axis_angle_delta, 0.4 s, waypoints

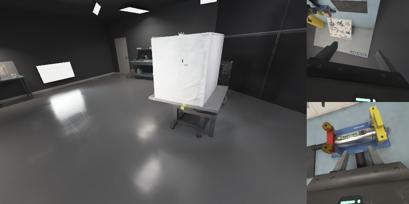R 610 -127 59, 71 -16 -69, -21 -98 0, 56. L 395 530 388, 77 -45 -45, 50 87 0, 110. Base. Camera -359 -59 746, -84 -36 -41, -37 93 -6

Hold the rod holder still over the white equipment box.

right position: -3.3 0.8 6.5; rotation: 0.17 -0.77 0.61 0.5
left position: 0.0 0.0 0.1; rotation: 0.15 0.99 0.05 0.2
base: 0.0 0.0 0.0
